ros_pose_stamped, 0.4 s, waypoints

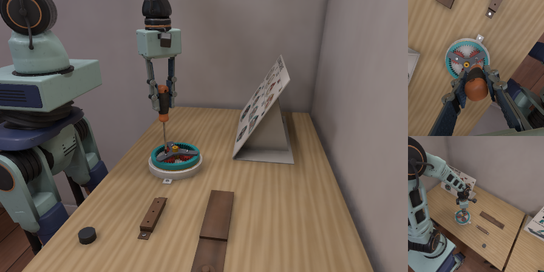R 348 28 221, 0 0 -100, -71 -71 0, 31. Base. Camera 600 -701 466, -17 89 -42, 98 19 -1
pose: {position: {x: 0.3480, y: 0.0280, z: 0.2206}, orientation: {x: 0.924, y: -0.383, z: 0.000, w: 0.001}}
gripper: {position: 0.0313}
base: {forward: 0.0000, left: 0.0000, turn_left: 0.000}

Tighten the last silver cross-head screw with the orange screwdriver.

pose: {position: {x: 0.3481, y: 0.0287, z: 0.2214}, orientation: {x: 0.992, y: -0.124, z: 0.002, w: -0.002}}
gripper: {position: 0.0201}
base: {forward: -0.0001, left: 0.0001, turn_left: 0.000}
